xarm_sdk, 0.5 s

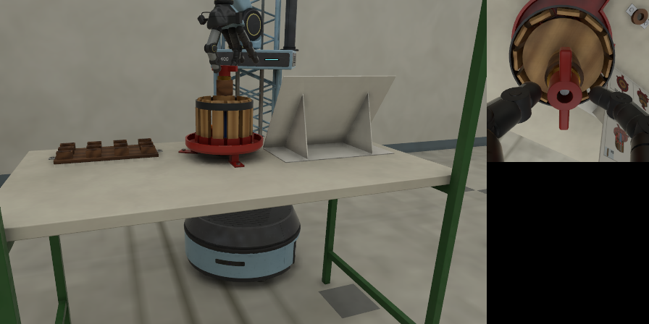R 608 50 1035, -4 2 -100, -89 45 4, 53, tips 0 -42 176, 30 123 159, 0 35 178, -30 123 159. Base. Camera 1792 330 1063, -95 -17 -28, -19 98 2
arm.set_servo_cartesian([607.6, 50.2, 1034.8, 177.6, 0.2, -116.8])
arm.set_gripper_position(295)
arm.move_thumb(0.0, -41.7, 176.0)
arm.move_index(30.3, 123.1, 158.6)
arm.move_middle(0.0, 34.5, 178.0)
arm.move_ring(-30.3, 122.7, 158.9)
base.move(0.0, 0.0, 0.0)

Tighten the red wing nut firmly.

arm.set_servo_cartesian([607.7, 50.2, 1034.8, 177.6, 0.2, -116.8])
arm.set_gripper_position(114)
arm.move_thumb(0.0, -26.8, 174.3)
arm.move_index(30.3, 123.2, 158.1)
arm.move_middle(0.0, 18.1, 174.9)
arm.move_ring(-30.3, 122.8, 158.2)
base.move(0.1, 0.0, 0.0)
